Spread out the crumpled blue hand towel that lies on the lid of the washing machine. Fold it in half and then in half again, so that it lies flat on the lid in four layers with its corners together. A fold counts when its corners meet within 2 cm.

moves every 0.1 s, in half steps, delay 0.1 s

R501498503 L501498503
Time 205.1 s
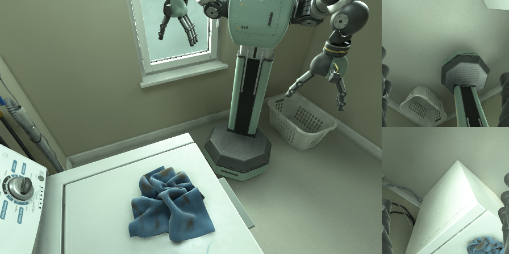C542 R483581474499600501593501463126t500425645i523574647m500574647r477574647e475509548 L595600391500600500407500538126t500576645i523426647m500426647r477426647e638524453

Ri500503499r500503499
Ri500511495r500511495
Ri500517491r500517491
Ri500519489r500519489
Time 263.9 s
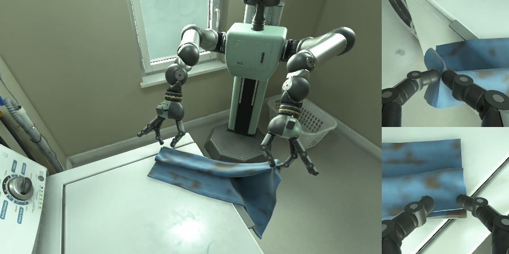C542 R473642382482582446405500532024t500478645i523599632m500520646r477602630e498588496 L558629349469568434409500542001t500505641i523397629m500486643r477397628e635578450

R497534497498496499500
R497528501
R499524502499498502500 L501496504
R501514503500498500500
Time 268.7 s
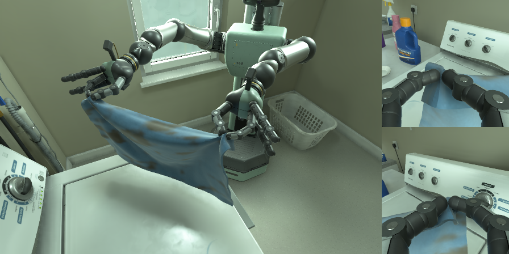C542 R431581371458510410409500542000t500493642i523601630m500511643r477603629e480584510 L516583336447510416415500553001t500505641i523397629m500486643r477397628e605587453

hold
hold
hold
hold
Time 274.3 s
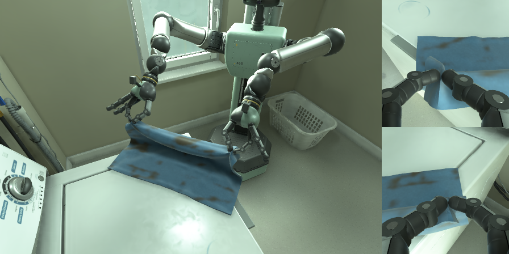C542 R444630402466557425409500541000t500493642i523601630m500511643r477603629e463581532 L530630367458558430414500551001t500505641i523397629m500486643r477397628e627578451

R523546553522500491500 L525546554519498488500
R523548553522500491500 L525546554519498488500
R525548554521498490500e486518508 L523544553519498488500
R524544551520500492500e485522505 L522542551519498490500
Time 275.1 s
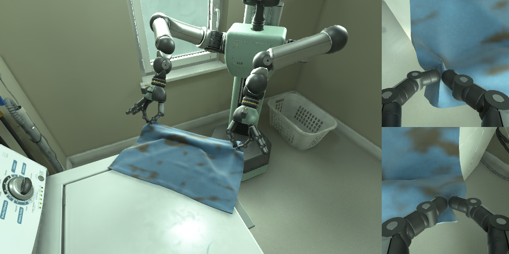C542 R453649423475579443409500541000t500493642i523601630m500511643r477603629e459584537 L538648387470578446413500549001t500505641i523397629m500486643r477397628e629577451

hold
L504496501
hold
hold
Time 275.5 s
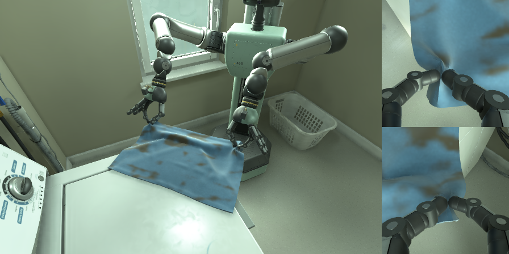C542 R453649423475579444409500541000t500493642i523601630m500511643r477603629e459584537 L538648387470579446413500549001t500505641i523397629m500486643r477397628e629577451

L502496501
R502496501
L502496501
hold
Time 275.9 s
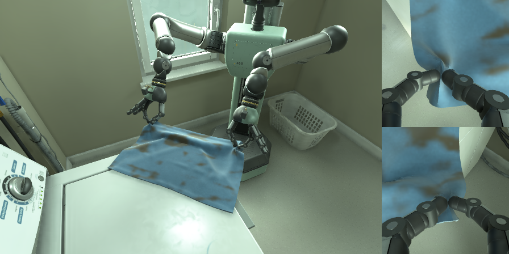C542 R453649423475579444409500541000t500493642i523601630m500511643r477603629e459584537 L538648387470579446413500549001t500505641i523397629m500486643r477397628e629577451

L502498501
hold
hold
hold
R501472496497500501500 L501476496497500501500
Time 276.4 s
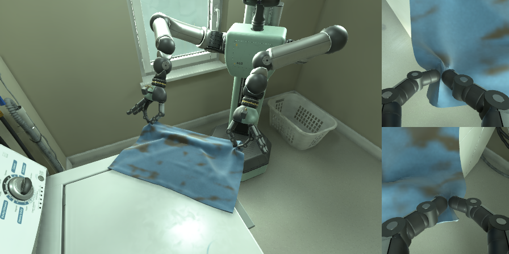C542 R453649423475579444409500541000t500493642i523601630m500511643r477603629e459584537 L538648387470579446413500549001t500505641i523397629m500486643r477397628e628577451

R498446489495500502500 L498450489494500504500
R495428485492500504500 L495432485494502506500
R492420480490500505500 L492426480492502505500
R489422466487500506500 L488428468489502507500
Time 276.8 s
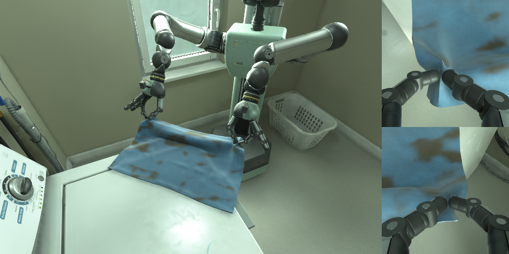C542 R451637420473576440409500541000t500493642i523601630m500511643r477603629e462580537 L537637384467576443413500550001t500505641i523397629m500486643r477397628e629573454

R485432454487500506500 L484436456488502509500
R479444441486500508500 L479446441486502508500
R475460434486500508500 L475460434485502507500
R473486433488500510500 L475486434485502505500
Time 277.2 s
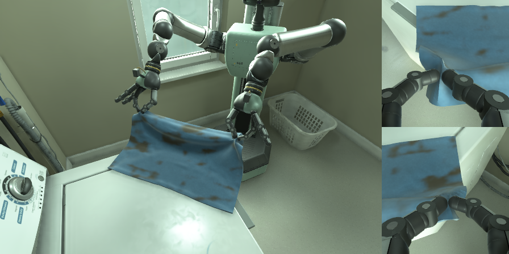C542 R447623408470568433409500541000t500493642i523601630m500511643r477603629e467578530 L532624373463568437414500551001t500505641i523397629m500486643r477397628e624574454

R475514434491500512500 L476512438485502501500
R478534439495500513500 L476534442486502497500
R481546448497500514500 L479544448487502495500
R487544461497500509500 L485544460491502497500
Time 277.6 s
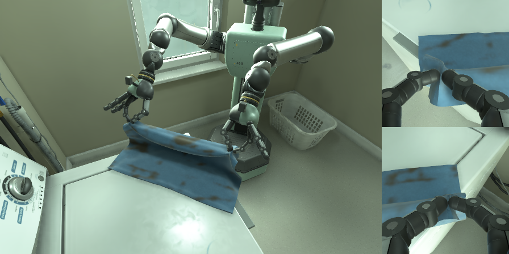C542 R441628394465562430409494541000t500493642i523601630m500511643r477603629e471584519 L526628359462562432415506552001t500505641i523397629m500486643r477397628e614582452

R489538471497500508500 L491538473492502497500
R493536478498500506500 L495534479492502499500
R496536482499500504500 L495536483
R497536486497500503500 L497538486495500502500
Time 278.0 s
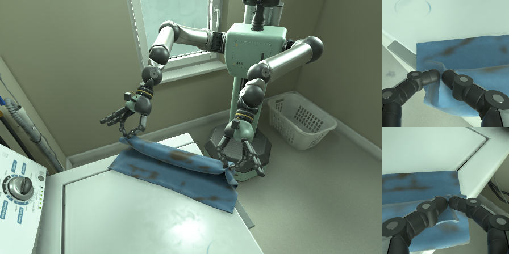C542 R438637387462560430409490540000t500493642i523601630m500511643r477603629e473589513 L524637352462559429416510553001t500505641i523397629m500486643r477397628e610589451

R496532488 L496534488
R498520495 L499518496497500501500
L502504501
hold
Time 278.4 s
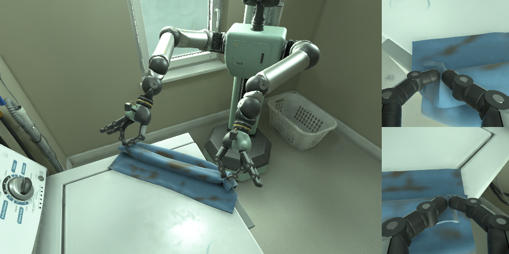C542 R437643384461559429409490541000t500493642i523602630m500511643r477603629e473592512 L522643349462557428416511553001t500505641i523397629m500486643r477397628e609592450

hold
hold
Rt500493502i500503498m500505504r500500499 Lt500509503i500500499m500496504r500501501
Rt500482503m500510504 Lt500522504m500491504
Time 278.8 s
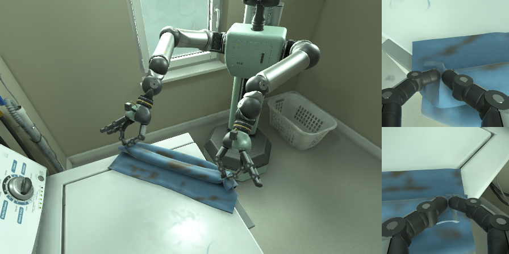C542 R437643385461559429409490541001t500493643i523602630m500512644r477602629e473592512 L522643349462557428416511553002t500506642i523397629m500486644r477397628e609592450

Rt500478503i500501499m500513504r500501499 Lt500525504m500490504
Rt500486502m500508501r500502498 Lt500515502i500498498m500494501
Rt500496500i500499501m500502499 Lt500503500i500498498m500499500
Rm500499499r500504497
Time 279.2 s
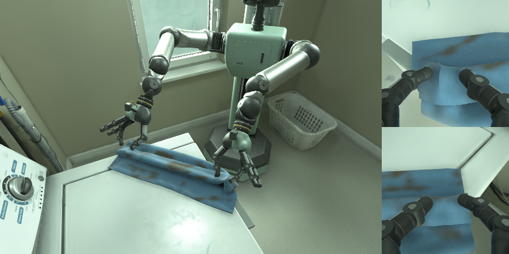C542 R437643385461559429409490541029t500475645i523603629m500522647r477600632e473592512 L522643349462557428416511553030t500526645i523401632m500478647r477398629e609592450

Lt500497500
Rr500502498
Rt500501500 Li500498498
hold
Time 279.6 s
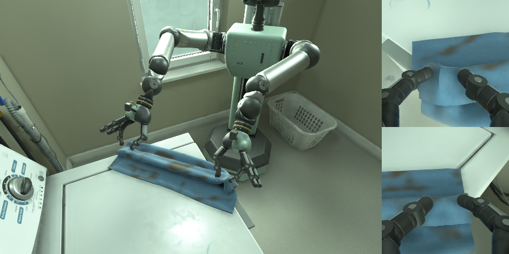C542 R437643385461559429409490541027t500477645i523603629m500521647r477602629e473592512 L522643349462557428416511553027t500523645i523402633m500478647r477398629e609592450

hold
Li500497498
hold
Li500496496
Li500496496
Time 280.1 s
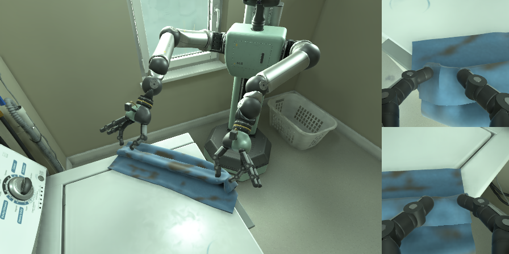C542 R437643385461559429409490541026t500477645i523603629m500521647r477602629e473592512 L522643349462557428416511553027t500523645i523400632m500478647r477398629e609592450

R505498504t500502500m500498500 L504496506t500498500i500497497m500503500
R516498514502500494500m500496499 L511492521506500500500t500496499i500499499m500506498
R526498527505500491500t500507498i500496503m500489497r500496503 L519488537513500500500t500498500i500499500m500502500
R526502529505502491500t500501500i500499500m500499500r500501500 L520492539513498500500
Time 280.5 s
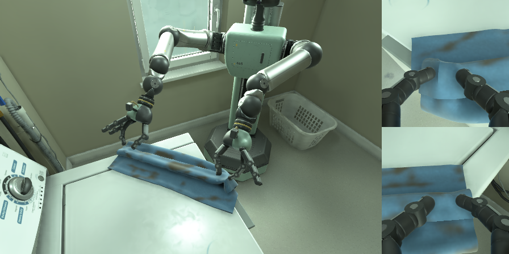C542 R440643387463561430409492540019t500480645i523601630m500517645r477601630e472591514 L524642353462561430416508553021t500521645i523398629m500482646r477398629e612589450

R522510521503502492500i500501499 L516504531511498500500
R511522510 L509520516506500500500
R502526501 L503532503499500502500
R497520490495500502500 L497528490494500504500
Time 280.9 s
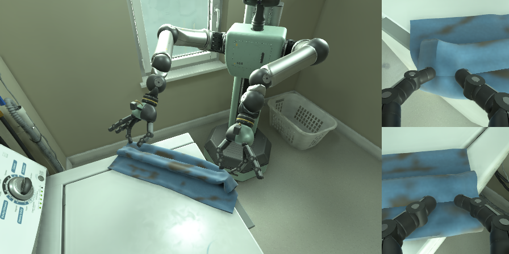C542 R442647390465563431409495541020t500480645i523603629m500518646r477602629e470592515 L526646357462563432415505553022t500521645i523397629m500481647r477398629e615589449

R494510481490500505500 L493516478491502507500
R490504475487500506500 L490506469486504508500
R490500469485500505500 L487502461484502509500
R489496466485500507500 L485500458483502511500
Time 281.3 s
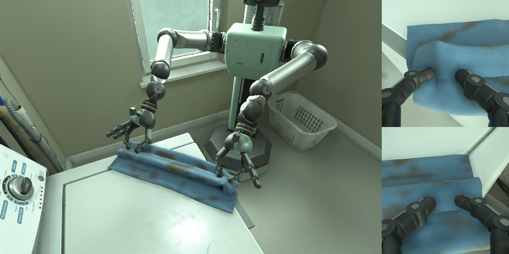C542 R440649384463556426409495542021t500480645i523603629m500518646r477602629e470596513 L523648350458555428416506554022t500521645i523397629m500481647r477398629e614594447

R487498465485500507500 L485500458483504513500
R487496465484500509500 L485498460481504512500
R487496465484500509500 L485498460481502512500
R485494465481500510500 L483498460479502511500
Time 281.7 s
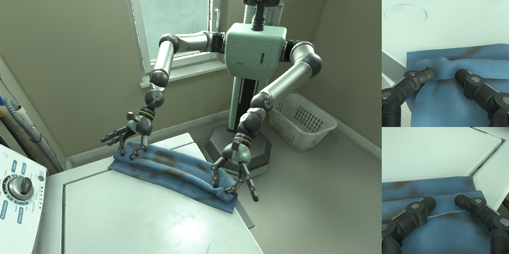C542 R437649375460545420410494542021t500480645i523603629m500518646r477602629e472601508 L519648340452540422417506555022t500521645i523397629m500481647r477398629e611602446

R487492465483500511500 L487494461479502511500
R492480476486500508500 L490478475484500509500
R496462488490498505500 L498462487489500507500
R501454498 L500454500
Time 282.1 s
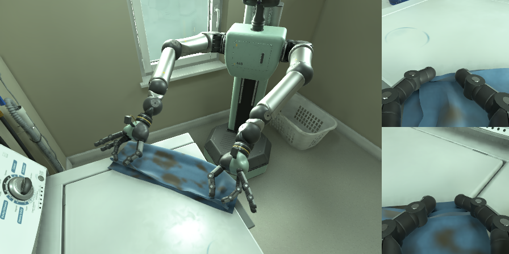C542 R434644369458534416410493542021t500480645i523603629m500518646r477602629e475604505 L516644333449528419416507555022t500521645i523397629m500481647r477398629e607608446

R501456503497500501500 L503458503497500503500
R503474503 L503474503
L504492501
hold
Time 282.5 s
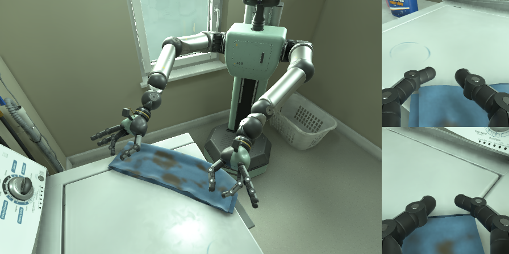C542 R434639369458533415410493542021t500480645i523603629m500518646r477602629e475602506 L516638333449526418416507554022t500521645i523397629m500481647r477398629e607606446

hold
R503496503
hold
R503496503 L505496504
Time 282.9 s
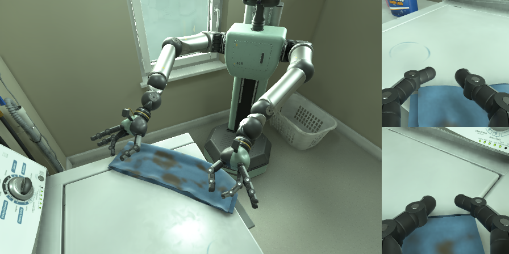C542 R434639369458533415410493542021t500480645i523603629m500518646r477602629e475602506 L516638333449526418416507554022t500521645i523397629m500481647r477398629e607606446

R502496505
L505498504
hold
hold
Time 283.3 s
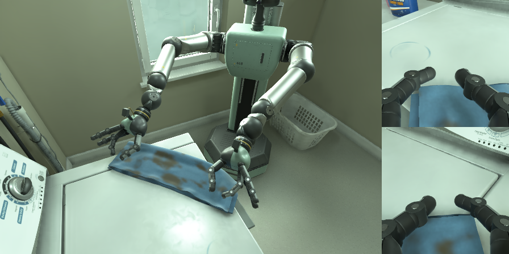C542 R434639369458533415410493542021t500480645i523603629m500518646r477602629e475602506 L516638333449526418416507554022t500521645i523397629m500481647r477398629e607606446

hold
R508496518510500491500t500496500m500504500 L503512510503500497500
R512494532519500482500t500493500m500508500 L501526515508500495500
R512492536524500481500 L502526518508500495500
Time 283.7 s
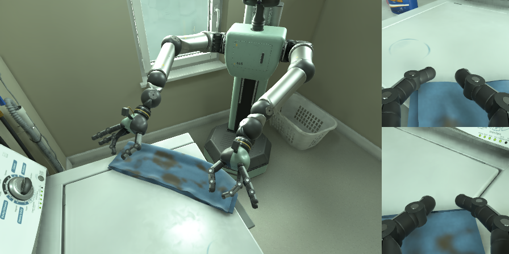C542 R435638373460541418409497542027t500477645i523603629m500522646r477602629e474599507 L516641335449530419417507555022t500521645i523397629m500481647r477398629e607606446

R515498535524500481500 L503524514506500494500
R514500533523500485500 L504524508
R510502531521500490500 L503524503503500499500
R509502529518498492500t500499500 L503520503
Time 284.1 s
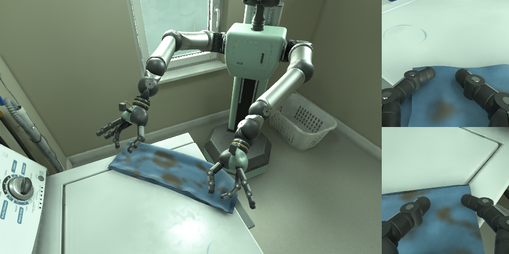C542 R437639379466558426409500542035t500473645i523603629m500526646r477602629e476594508 L516647336450534420417507555022t500521645i523397629m500481647r477398629e607607446

R509504527517498494500 L503514503
R506502517 L503508503
R504498506503500499500
R503498503
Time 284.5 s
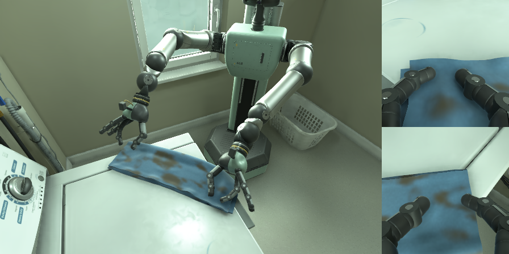C542 R438640383469565431409500541036t500472645i523603629m500526646r477602629e477593507 L516650336450534420417507555022t500521645i523397629m500481647r477398629e606609446

R503498503
hold
hold
hold
hold
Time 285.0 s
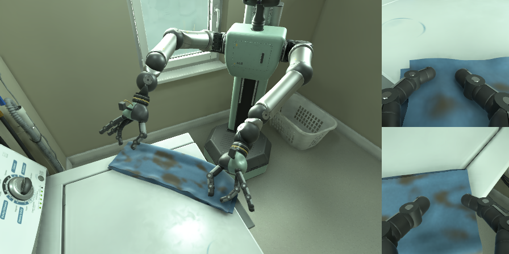C542 R438640383469565431409500541036t500472645i523603629m500526646r477602629e477593507 L516650336450534420417507555022t500521645i523397629m500481647r477398629e606609446

R503500503
hold
hold
hold
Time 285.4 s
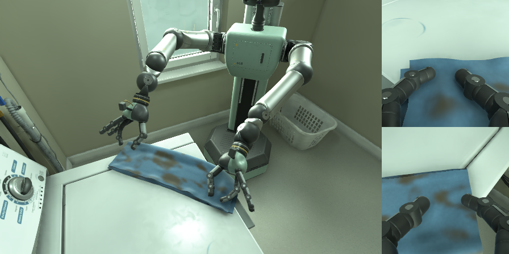C542 R438640383469565431409500541036t500472645i523603629m500526646r477602629e477593507 L516650336450534420417507555022t500521645i523397629m500481647r477398629e606609446

L508498503
L514500503
L525500503
L531498503
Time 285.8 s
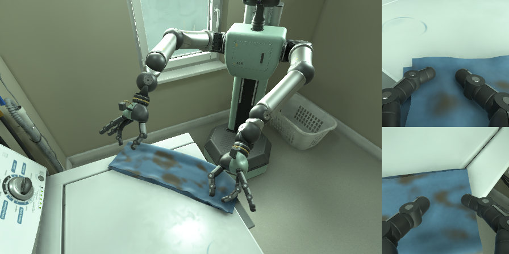C542 R438640383469565431409500541036t500472645i523603629m500526646r477602629e477593507 L518650336450534420417507555022t500521645i523397629m500481647r477398629e609607445

R504498501 L533498502t500500499
L531500503
hold
L508498503
